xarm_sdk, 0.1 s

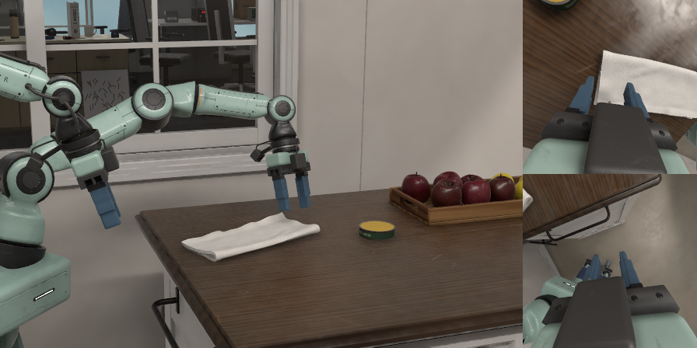R 346 -18 181, 27 18 -95, 58 -81 1, 35. L 436 570 60, 28 -20 -94, -38 -92 8, 56. Camera 1193 -1157 617, -43 87 -25, 90 44 1
right.set_servo_cartesian([345.6, -17.8, 180.7, 179.4, -18.7, 36.0])
right.set_gripper_position(318)
left.set_servo_cartesian([435.9, 569.8, 60.0, 175.2, -19.3, -20.9])
left.set_gripper_position(510)

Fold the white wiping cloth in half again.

right.set_servo_cartesian([346.2, -24.9, 181.8, 179.8, -18.5, 35.1])
left.set_servo_cartesian([436.4, 570.2, 59.4, 175.3, -19.1, -21.7])
